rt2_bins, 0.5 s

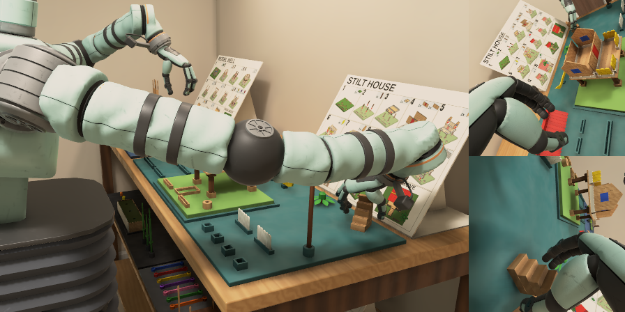R 638 -275 42, 41 26 -88, -53 85 0, 54, tips 13 6 104, 18 73 105, 3 72 105. L 418 208 227, 0 -1 -100, -78 62 0, 30, tips 13 -18 105, 18 -61 105, 4 -61 106. Base. Camera 77 -902 388, 40 87 -28, 91 -41 0

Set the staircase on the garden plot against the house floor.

0 128 128 129 129 130 130 133 128 136 128 128 122 128 128 123 128 128 128 128 128 128 128 159 128 128 128 128 128 128 128 128 128 128 128 128
